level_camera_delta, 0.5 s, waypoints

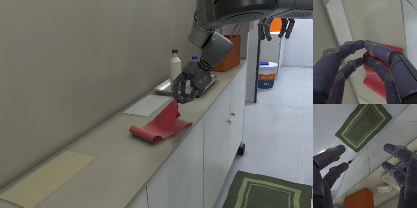R 547 196 1310, 0 100 0, -95 0 -31, 79, tips 22 -49 176, 22 49 176, -22 49 176, -22 -49 176. L 79 368 1030, -43 78 46, 53 63 -57, 0, tips 22 4 177, 22 -9 177, -22 -9 178, -22 9 178. Camera 1320, -2 36 93, 100 7 0

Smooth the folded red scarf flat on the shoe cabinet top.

R500500500500500500501t500500500i500501500m500501500r500499500 L507501497516500515500t500483491i500524488m500526487r500475487
